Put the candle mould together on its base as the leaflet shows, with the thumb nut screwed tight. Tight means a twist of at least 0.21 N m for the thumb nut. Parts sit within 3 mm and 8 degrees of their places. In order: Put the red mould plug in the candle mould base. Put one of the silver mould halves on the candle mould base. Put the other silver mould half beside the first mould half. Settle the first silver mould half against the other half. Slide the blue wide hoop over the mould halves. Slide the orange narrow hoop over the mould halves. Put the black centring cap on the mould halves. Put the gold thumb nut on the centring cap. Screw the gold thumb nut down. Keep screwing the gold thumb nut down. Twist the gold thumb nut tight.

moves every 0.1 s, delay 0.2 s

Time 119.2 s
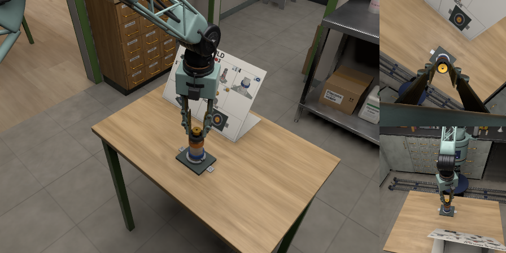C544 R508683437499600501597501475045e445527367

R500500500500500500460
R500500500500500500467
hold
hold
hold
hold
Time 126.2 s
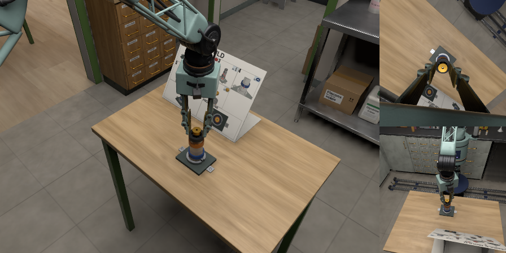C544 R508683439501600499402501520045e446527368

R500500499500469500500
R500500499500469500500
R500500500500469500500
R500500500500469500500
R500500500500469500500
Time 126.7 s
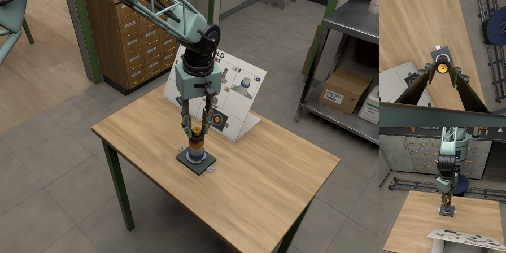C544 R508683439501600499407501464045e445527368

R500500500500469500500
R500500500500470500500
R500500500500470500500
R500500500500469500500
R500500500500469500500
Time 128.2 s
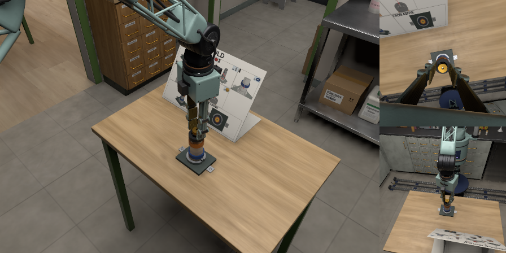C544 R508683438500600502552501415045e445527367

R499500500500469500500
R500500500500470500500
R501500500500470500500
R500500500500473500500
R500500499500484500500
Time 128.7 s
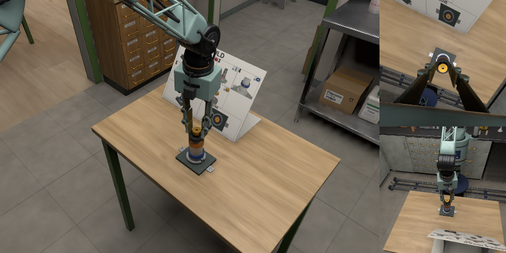C544 R508683437499600502590501457045e445527367

hold
hold
R500500501
hold
hold
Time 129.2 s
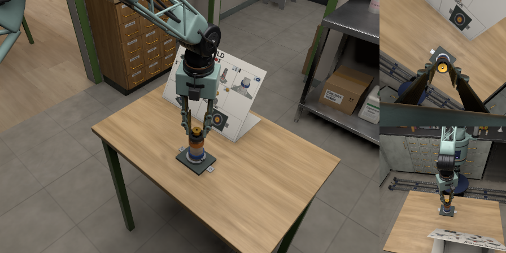C544 R508683437499600501597501475045e446527367

hold
R500500500500500500460
R500500500500500500460
R500500500500500500460
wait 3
R500500500500500500460
hold
hold
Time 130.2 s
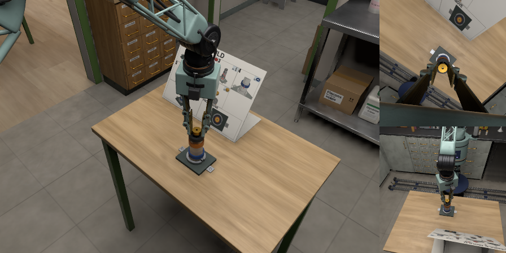C544 R508683437499600501597501475029e446527367

hold
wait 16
R500500500500505500500
R500500500500518500500
R500500500500530500500
R500500500500536500500
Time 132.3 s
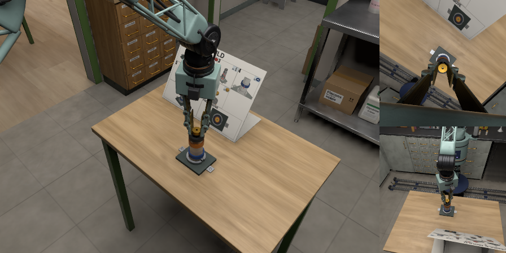C544 R508683437499600501596501473029e446527367

R500500500500537500500
R500500500500536500500
R500500500500536500500
R500500500500536500500
R500500500500536500500
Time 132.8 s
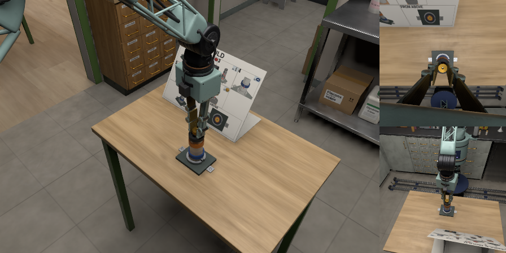C544 R507683438500600502556501417029e445527367

R500500500500536500500
R500500500500536500500
R500500500500536500500
R500500500500536500500
R500500500500536500500
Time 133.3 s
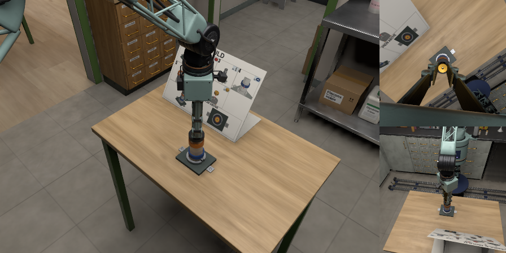C544 R507683438501600501491501400029e445527367

R500500500500536500500
R500500500500536500500
R500500500500536500500
R500500500500536500500
R500500500500536500500
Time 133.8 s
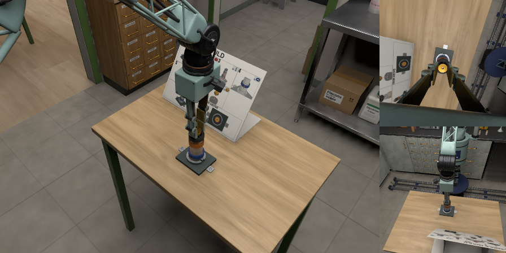C544 R508683438502600500431501428029e445527368

R500500500500536500500
R500500500500536500500
R500500500500536500500
R500500500500536500500
R500500500500533500500
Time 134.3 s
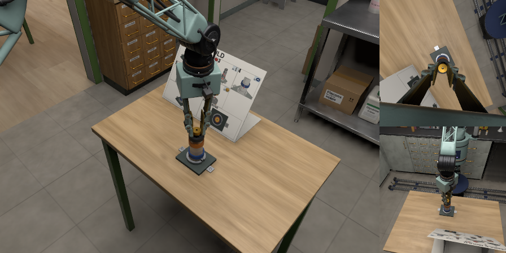C544 R508683439501600499401501488029e445527368

R500500500500519500500
R500500500500506500500
hold
hold
R500500500500500500516
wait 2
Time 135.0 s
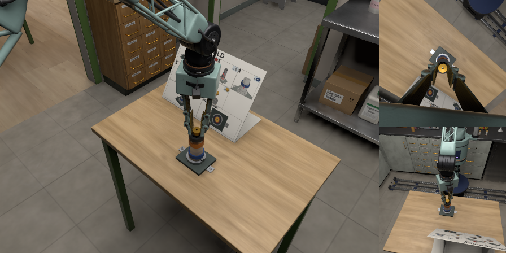C544 R508683439501600499403501525029e446527368

hold
hold
hold
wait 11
R500500500500497500500
R500500500500486500500
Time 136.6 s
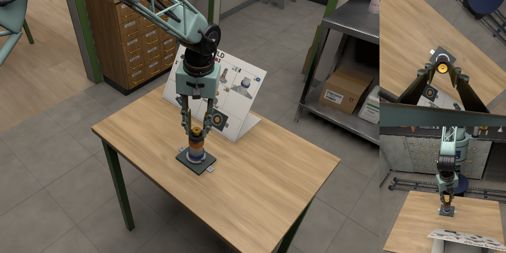C544 R508683439501600499403501525045e446527368

R500500500500475500500
R500500500500469500500
R500500500500469500500
R500500500500469500500
R500500500500469500500
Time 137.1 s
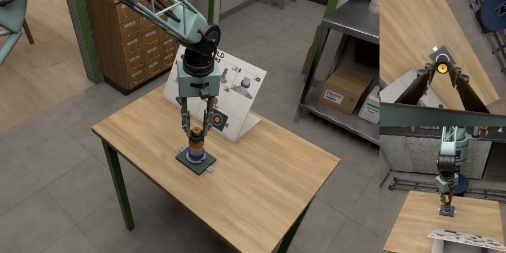C544 R508683439501600499401501488045e445527368

R500500500500469500500
R500500500500470500500
R500500500500469500500
R500500500500469500500
R500500500500469500500
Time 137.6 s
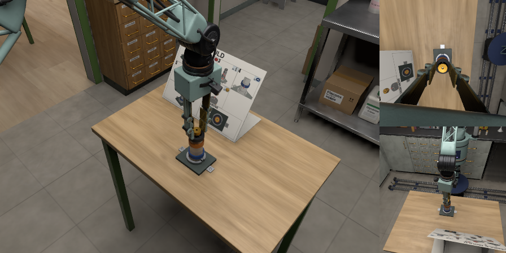C544 R508683438502600500424501435045e445527368

R500500500500470500500
R500500500500470500500
R500500500500469500500
R500500500500469500500
R500500500500469500500
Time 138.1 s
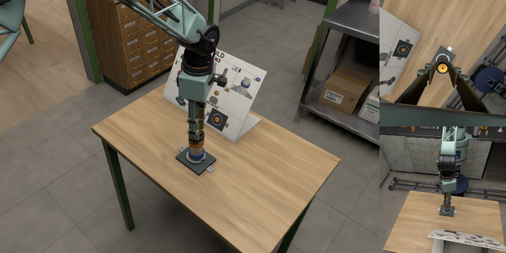C544 R507683438501600501472501404045e445527368

R500500500500470500500
R500500500500470500500
R500500500500469500500
R500500500500469500500
R500500500500469500500
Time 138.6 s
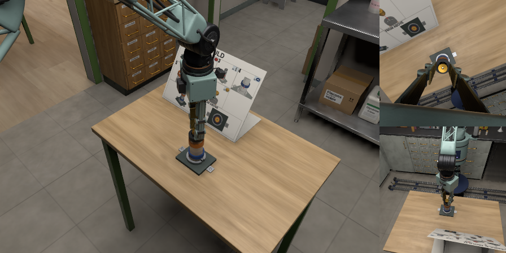C544 R507683438501600502529501404045e445527367

R500500500500469500500
R500501500500470500500
R500501500500470500500
R500500499500469500500
R500499499500469500500
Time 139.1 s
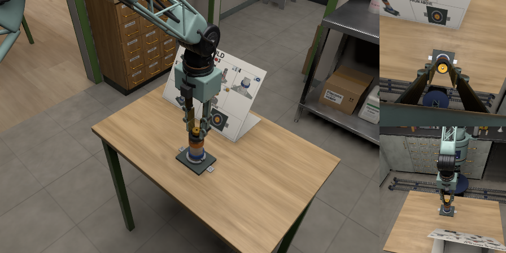C544 R508683438500600502573501432045e445527367

R500500500500473500500
R500501500500484500500
hold
R500499500
R500499501500500500500
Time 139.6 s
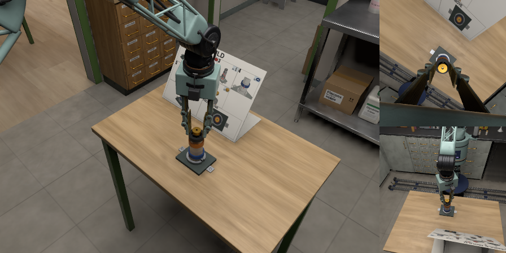C544 R508683437499600502597501475045e446527367

hold
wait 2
R500500500500500500460
R500500500500500500460
R500500500500500500460
R500500500500500500463
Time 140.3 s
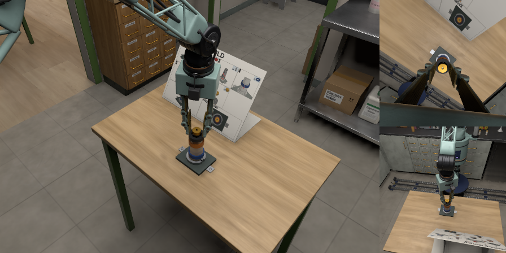C544 R508683437499600502597501475045e446527367

hold
hold
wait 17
R500500500500504500500
R500500500500517500500
R500500500500529500500
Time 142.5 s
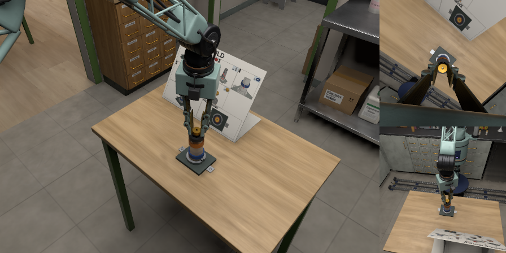C544 R508683437499600502597501475029e445527367

R500500500500535500500
R500500500500536500500
R500500500500536501500
R500500500500536501500
R500500500500536500500
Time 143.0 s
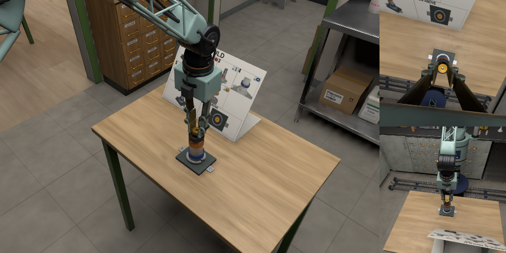C544 R508683438500600502573501431029e445527367

R500500500500536500500
R500500500500536500500
R500500500500536500500
R500500500500536500500
R500500500500536500500
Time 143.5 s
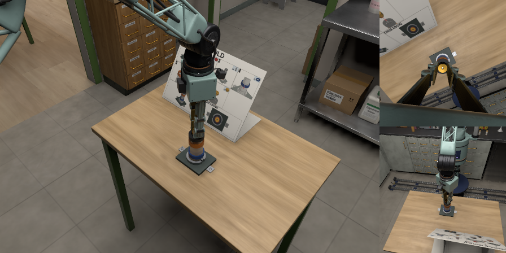C544 R507683438501600501520501402029e445527367

R500500500500536500500
R500500500500536500500
R500500500500536500500
R500500500500536500500
R500500500500536500500
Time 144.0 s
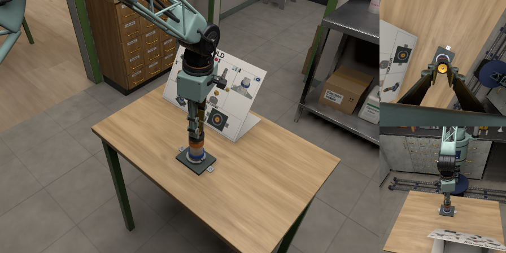C544 R508683438501600500448501414029e445527368

R500500500500537500500
R500500500500537500500
R500500500500536500500
R500500500500536500500
R500500500500536500500
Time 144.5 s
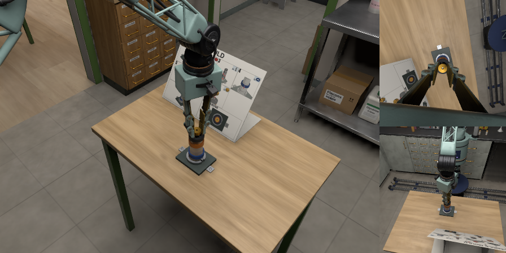C544 R508683439501600499406501467029e445527368

R500500500500533500500
R500500500500521500500
hold
hold
hold
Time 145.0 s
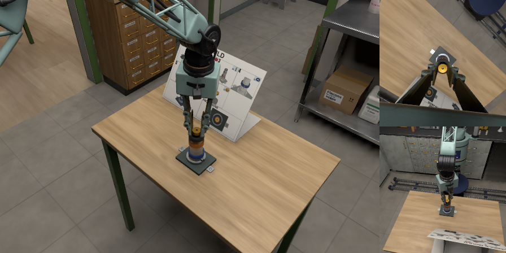C544 R508683439501600499403501524029e446527368

R500500500500500500516
hold
hold
hold
hold
hold
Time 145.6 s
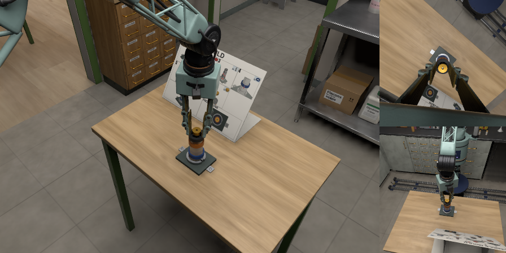C544 R508683439501600499403501525045e446527368

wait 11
R500500500500493500500
R500500500500481500500
R500500500500472500500
R500500500500469500500
R500500500500469500500
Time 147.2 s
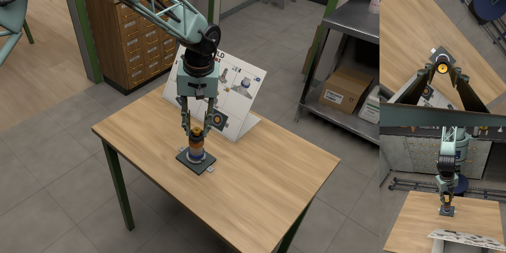C544 R508683439501600499401501513045e446527368

R500500500500469500500
R500500501500469500500
R500500501500469500500
R500500500500469500500
R500500500500470500500
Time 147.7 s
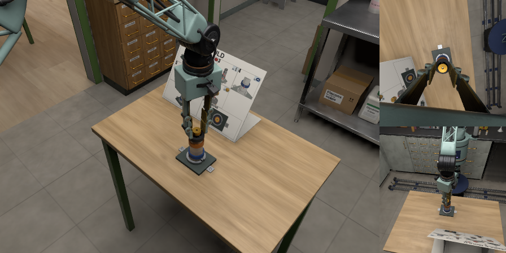C544 R508683439501600499413501450045e445527368

R500500500500470500500
R500500500500469500500
R500500500500469500500
R500500500500469500500
R500500500500469500500
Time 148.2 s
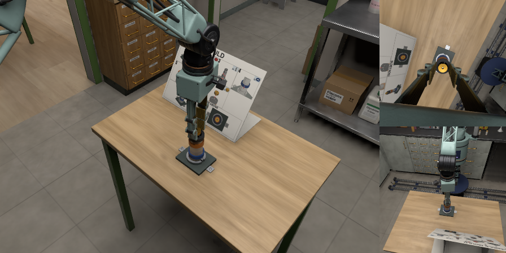C544 R507683438502600500450501414045e445527368

R500500500500470500500
R500500500500470500500
R500501500500469500500
R500500500500469500500
R500500499500470500500
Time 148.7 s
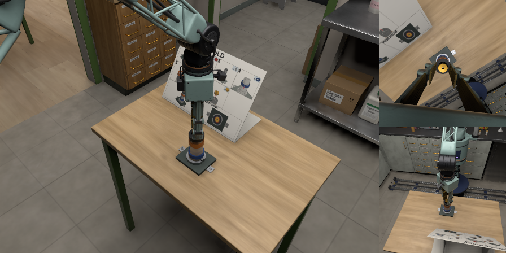C544 R507683438501600501505501400045e445527368

R500500499500470500500
R500500500500469500500
R500500500500469500500
R500500500500469500500
R500500500500469500500
